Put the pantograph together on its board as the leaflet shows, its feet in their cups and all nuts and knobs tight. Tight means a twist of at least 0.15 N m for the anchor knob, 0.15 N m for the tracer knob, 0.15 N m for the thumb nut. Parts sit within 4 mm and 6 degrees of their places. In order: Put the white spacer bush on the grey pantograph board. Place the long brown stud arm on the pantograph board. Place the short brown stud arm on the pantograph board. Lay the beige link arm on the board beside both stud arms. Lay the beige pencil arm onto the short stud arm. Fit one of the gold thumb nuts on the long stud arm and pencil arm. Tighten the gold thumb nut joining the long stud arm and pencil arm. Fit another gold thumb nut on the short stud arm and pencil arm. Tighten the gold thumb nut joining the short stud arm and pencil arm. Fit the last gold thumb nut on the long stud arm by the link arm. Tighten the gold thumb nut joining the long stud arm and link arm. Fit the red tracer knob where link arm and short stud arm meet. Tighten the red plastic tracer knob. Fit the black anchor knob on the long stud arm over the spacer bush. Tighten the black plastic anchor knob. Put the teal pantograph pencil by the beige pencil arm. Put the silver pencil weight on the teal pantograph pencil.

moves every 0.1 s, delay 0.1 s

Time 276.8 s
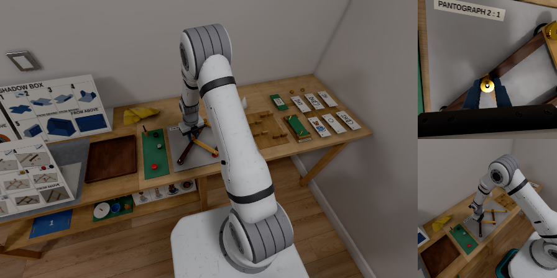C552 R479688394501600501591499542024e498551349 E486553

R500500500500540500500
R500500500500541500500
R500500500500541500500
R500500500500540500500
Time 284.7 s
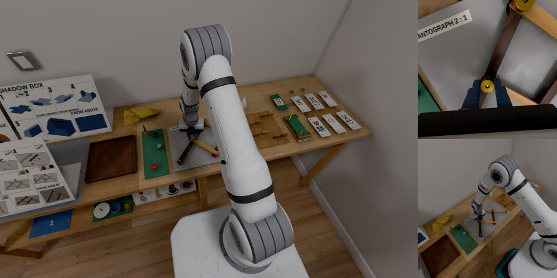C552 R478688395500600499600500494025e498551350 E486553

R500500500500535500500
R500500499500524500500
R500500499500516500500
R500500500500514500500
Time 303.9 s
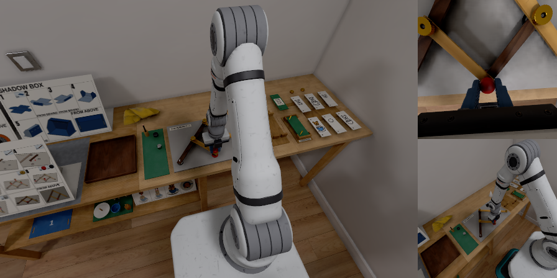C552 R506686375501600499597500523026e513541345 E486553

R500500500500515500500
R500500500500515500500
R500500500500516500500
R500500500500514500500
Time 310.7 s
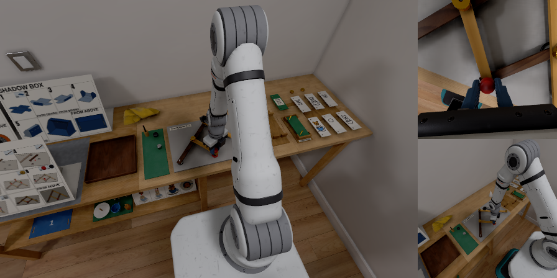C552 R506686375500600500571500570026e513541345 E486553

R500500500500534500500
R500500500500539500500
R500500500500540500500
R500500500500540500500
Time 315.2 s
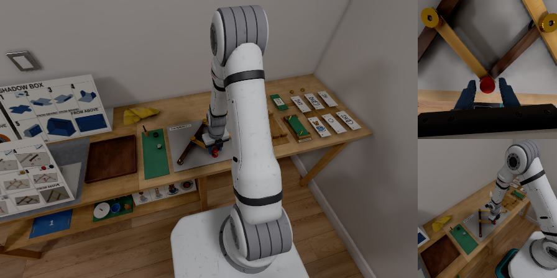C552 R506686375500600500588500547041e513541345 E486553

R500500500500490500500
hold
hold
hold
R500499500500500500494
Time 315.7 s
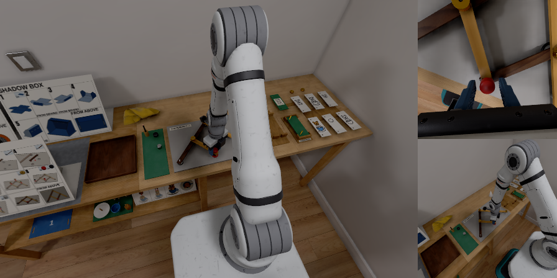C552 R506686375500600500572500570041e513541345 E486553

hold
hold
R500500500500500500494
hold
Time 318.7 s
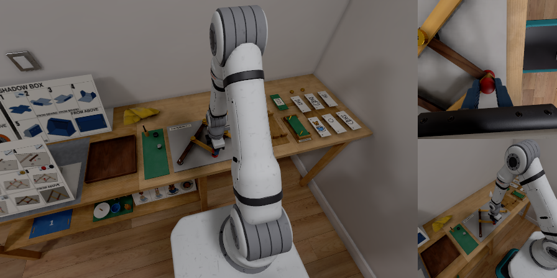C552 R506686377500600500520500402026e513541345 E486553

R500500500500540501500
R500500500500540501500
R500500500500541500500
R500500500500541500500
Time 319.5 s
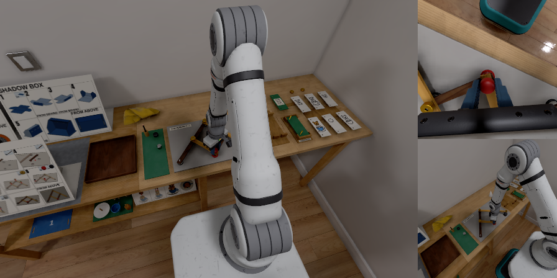C552 R507686377500600501428500430026e513541345 E486553

hold
hold
R500500500500500500515
hold
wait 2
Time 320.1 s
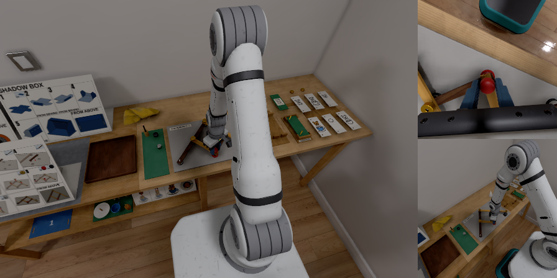C552 R507686377500600501428500430033e513541345 E486553

hold
hold
hold
R500500500500493500500
R500500500500470500500
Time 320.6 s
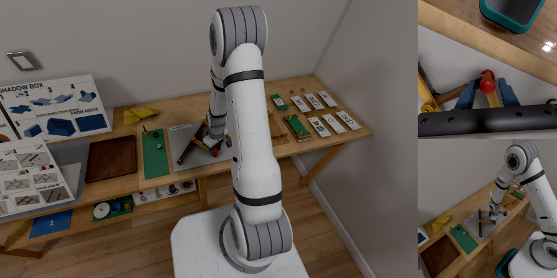C552 R507686377500600501429500430041e513541345 E486553

R500500500500449500500
R500499500500441500500
R499499500500440500500
R499500500500439500500
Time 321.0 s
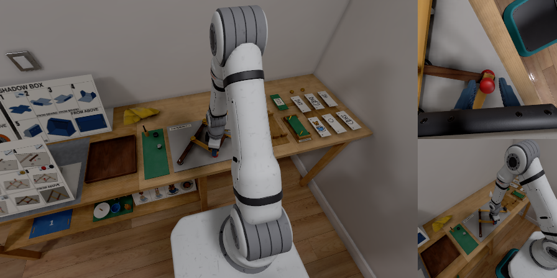C552 R507686377499600500493500400041e513541345 E486553

R500500499500439500500
R501500499500439500500
R500500500500439500500
R500500501500439500500
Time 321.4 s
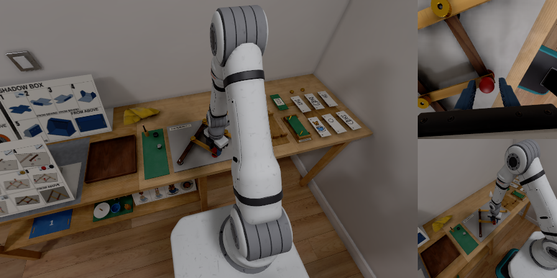C552 R506686376499600500574500433041e513541345 E486553

R499500501500439500500
R500499500500440500500
R500499499500440500500
R500500499500439500500
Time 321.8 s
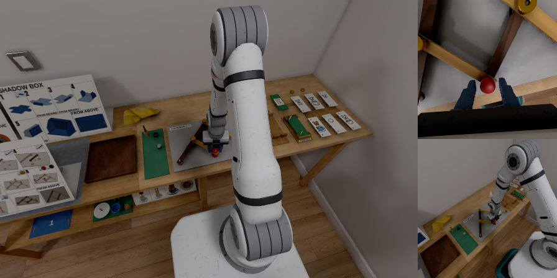C552 R506686375500600500599500515041e513541345 E486553

R500500500500446500500
R500500501500469500500
R501500500500490500500
hold
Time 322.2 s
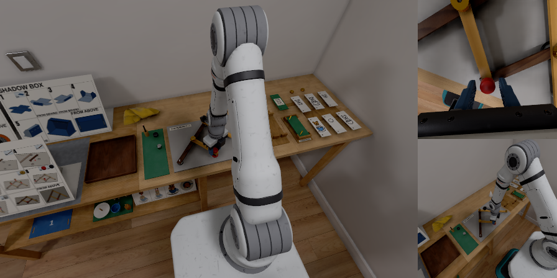C552 R506686375500600499572500570041e513541345 E486553

hold
hold
R500500500500500500494
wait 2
R500499500500500500494
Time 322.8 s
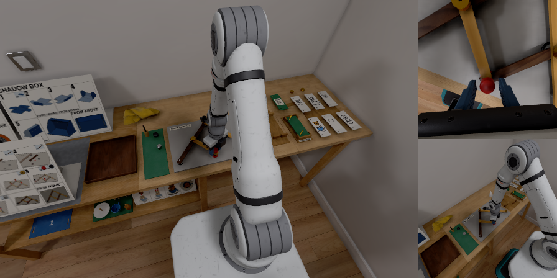C552 R506686375500600499572501570035e514541345 E486553

hold
R500500500500500500494
hold
R500500500500500500494
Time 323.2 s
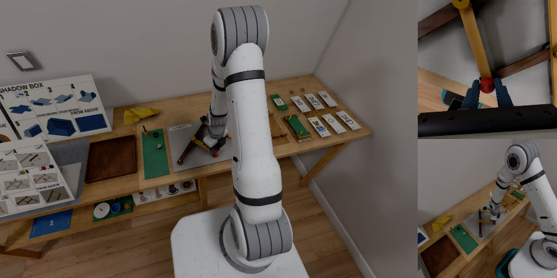C552 R506686375500600499572501570026e514541345 E486553

hold
R500500500500500500494
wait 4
R500500500500505500500
R500500500500520500500
R500500500500534500500
R500500500500539500500
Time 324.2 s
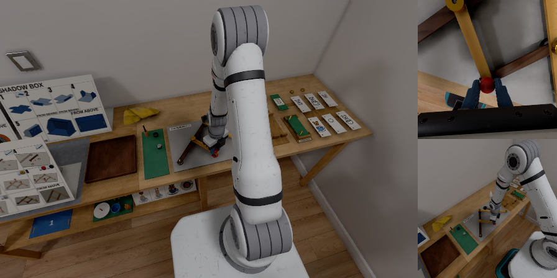C552 R506686375500600499580501560026e514541345 E486553

R500500499500540500500
R500500499500540500500
R500500499500541500500
R500500500500541500500
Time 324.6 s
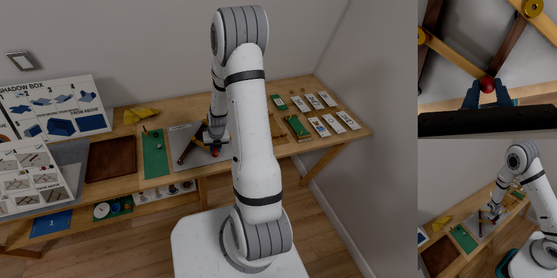C552 R506686375500600500600500506026e514541345 E486553

R500500500500540500500
R500500500500540500500
R500500500500540500500
R500500500500540500500
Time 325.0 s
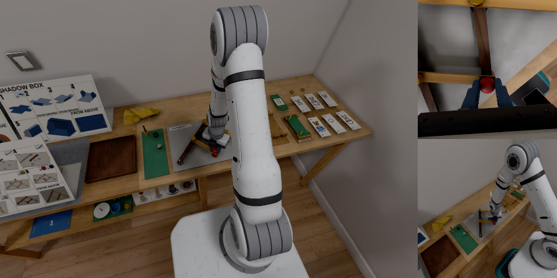C552 R506686376499600500586500448026e513541345 E486553

R500500500500541500500
R500500500500541500500
R500500500500540500500
R500500500500540500500
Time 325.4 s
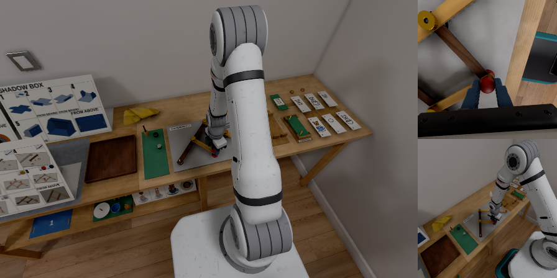C552 R506686376500600500541500409026e513541345 E486553

R500500500500541501500
R499500500500541501500
R500500500500540500500
R500500500500540500500
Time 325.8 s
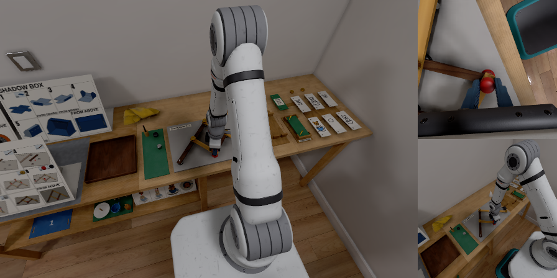C552 R507686377499600501483500401026e513541345 E486553

R500500500500540500500
R500500500500535500500
R500500500500521500500
hold
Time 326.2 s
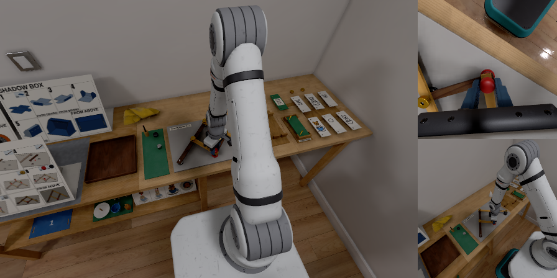C552 R507686377500600501433500426026e513541345 E486553

hold
R500500500500500500515
hold
hold
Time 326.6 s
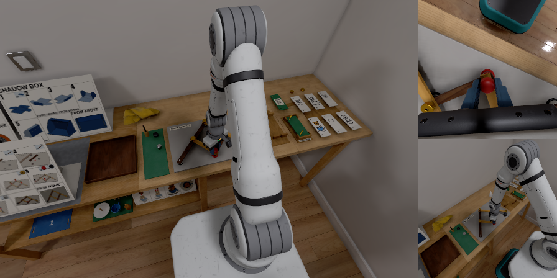C552 R507686377500600501428500431026e513541345 E486553

hold
hold
hold
R500500500500493500500
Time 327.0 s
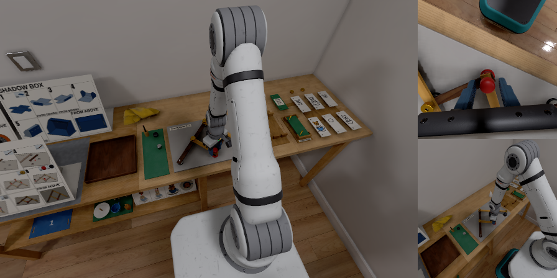C552 R507686377500600501428500431041e513541345 E486553

R500500500500470500500
R500499500500449500500
R500499500500441500500
R501500500500440500500
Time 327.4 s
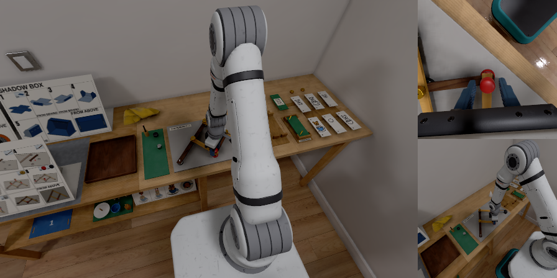C552 R507686377499600501461500408041e513541345 E486553

R501500500500439500500
R500500500500439500500
R499500499500439500500
R500500499500439500500
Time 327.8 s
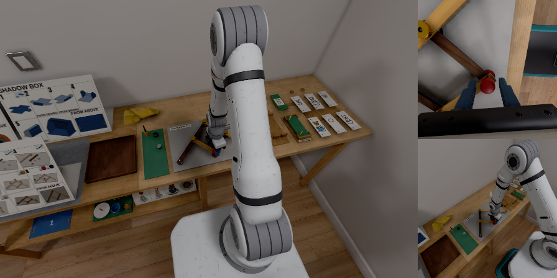C552 R506686377499600500547501412041e513541345 E486553

R500500500500439500500
R500499500500439500500
R500500500500439500500
R500500500500439500500
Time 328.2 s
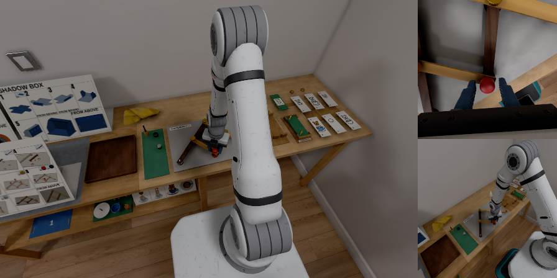C552 R506686375499600499598501482041e513541345 E486553

R500500500500440500500
R500500500500447500500
R501500499500469500500
hold
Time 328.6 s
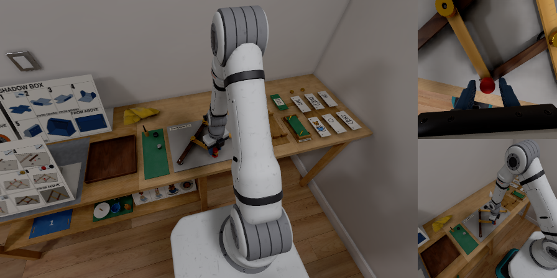C552 R506686375500600499578501563041e514541345 E486553

R500499500500499500500
hold
hold
R500500500500500500494
hold
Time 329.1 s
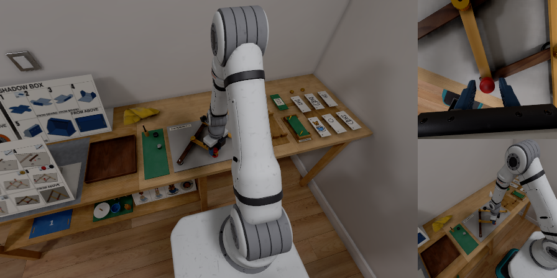C552 R506686375500600499572501569041e514541345 E486553

hold
R500500499500500500494
hold
R500500500500500500494
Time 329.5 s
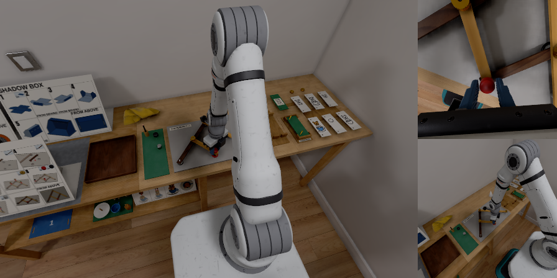C552 R506686375500600499572501569029e514541345 E486553

hold
R500500500500500500494
hold
R500500500500500500494
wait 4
R500500500500505500500
R500500500500520500500
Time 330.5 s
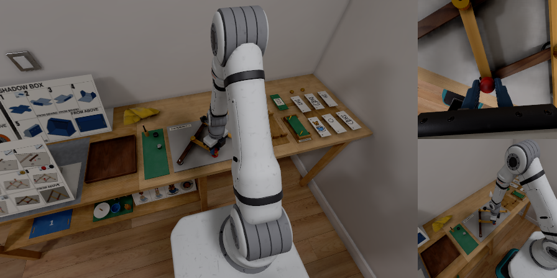C552 R506686375500600499572501570026e514541345 E486553

R500500500500534500500
R500500500500539500500
R500500501500540500500
R500500501500540500500
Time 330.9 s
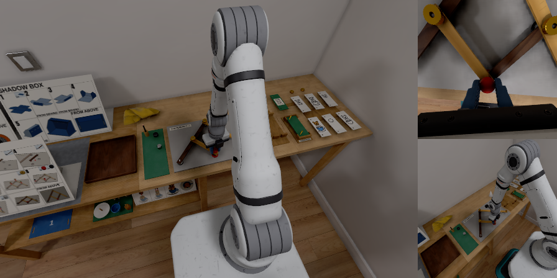C552 R506686375499600499594501535026e514541345 E486553

R500500501500541500500
R500500500500541500500
R500500500500540500500
R500500500500540500500
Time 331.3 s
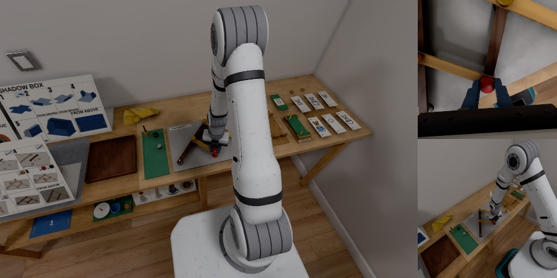C552 R506686376499600500597501475026e514541345 E486553

R500500500500540500500
R500500500500541500500
R500500500500541500500
R500500500500540500500
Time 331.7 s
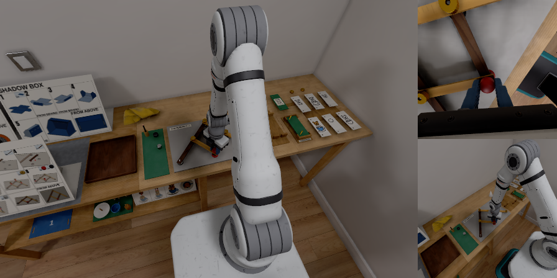C552 R506686376499600500566501425026e513541345 E486553

R500500500500540500500
R500500500500540500500
R500500500500540500500
R500500500500541500500
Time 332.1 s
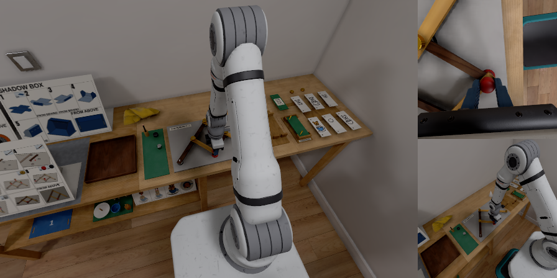C552 R506686377499600501513501401026e513541345 E486553

R500500500500541500500
R500500500500540500500
R500500500500540501500
R500500500500536501500
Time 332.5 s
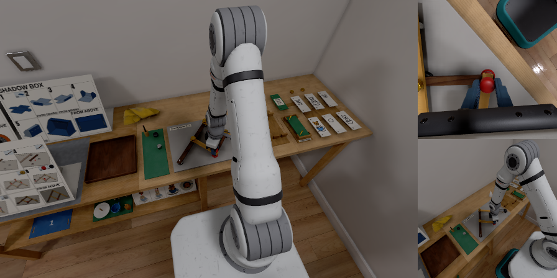C552 R507686377500600501455501411026e513541345 E486553

R501500500500521500500
hold
hold
R500500500500500500515
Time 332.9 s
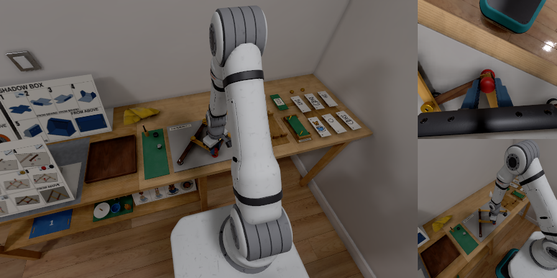C552 R507686377500600501428501430026e513541345 E486553

hold
hold
hold
hold
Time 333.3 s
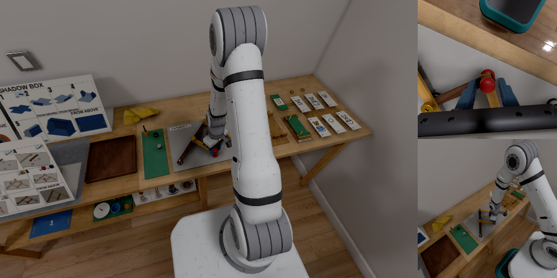C552 R507686377500600501428501431041e513541345 E486553

hold
R500500500500493500500
R500500500500470500500
R500499499500449500500
R500499499500441500500
